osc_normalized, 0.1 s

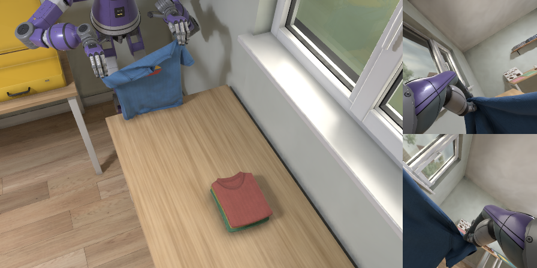R 575 -192 1097, 73 0 -68, 68 0 73, 0, tips 13 48 123, 22 47 124, 3 54 128, -13 47 121. L 577 142 1167, 74 -4 -67, -67 -13 -73, 0, tips 17 -39 125, 21 -52 126, 7 -50 125, -12 -47 122. Base. Camera 1691 -274 2013, -57 27 -77, 40 92 3

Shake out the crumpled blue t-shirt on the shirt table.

[0.042, 0.001, -0.035, -0.003, 0.011, -0.001, 1.00, 0.000, 0.000, 0.000, 0.000, 0.000, 0.000, 0.000, 0.000, 0.000, 0.000, 0.000, 0.000, 0.052, 0.005, -0.034, 0.002, 0.018, -0.012, 1.00, 0.000, 0.000, 0.000, 0.000, 0.000, 0.000, 0.000, 0.000, 0.000, 0.000, 0.000, 0.000, 0.000, 0.000, 0.000]
